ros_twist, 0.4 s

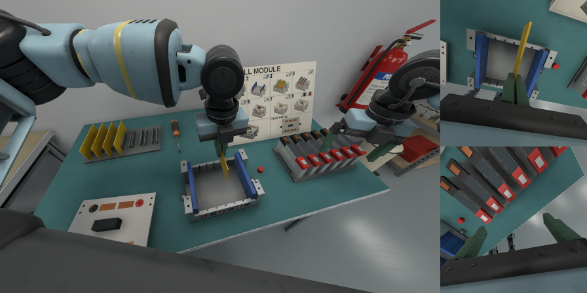R 502 -297 162, -1 -1 -100, -12 -99 1, 110. L 445 51 167, -1 1 -100, 40 -92 -1, 2. Base. Head 9 48. Camera 185 12 476, 66 11 -74, 16 -99 0

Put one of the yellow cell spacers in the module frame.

right_twist: {linear: {x: 0.000, y: 0.000, z: 0.000}, angular: {x: 0.00, y: 0.00, z: 0.00}}
right_gripper: {position: 0.110}
left_twist: {linear: {x: -0.036, y: -0.111, z: -0.085}, angular: {x: 0.00, y: 0.00, z: 0.00}}
left_gripper: {position: 0.000}
cmd_vel: {linear: {x: 0.000, y: 0.000}, angular: {z: 0.000}}
head: {pan: 0.00, tilt: 0.00}
